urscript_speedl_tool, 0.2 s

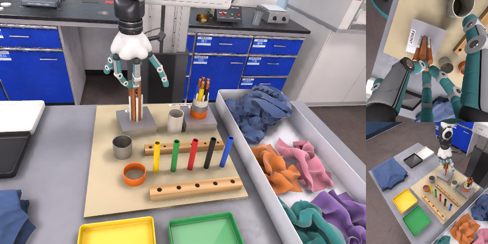R -106 358 600, 1 100 2, -21 2 -98, 5, tips 0 -10 146, 90 -29 145, 6 8 146, -7 9 145, -96 -31 142. Camera 548, 7 63 77, 99 -11 0

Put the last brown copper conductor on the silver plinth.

speedl(in_tool([0.000, 0.004, -0.018, 0.00, 0.00, 0.00]), a=5)
rq_move(255)
set_thumb([0.000, 0.000, 0.000])
set_index([0.000, 0.000, 0.000])
set_middle([0.000, 0.000, 0.000])
set_ring([0.000, 0.000, 0.000])
set_little([0.000, 0.000, 0.000])
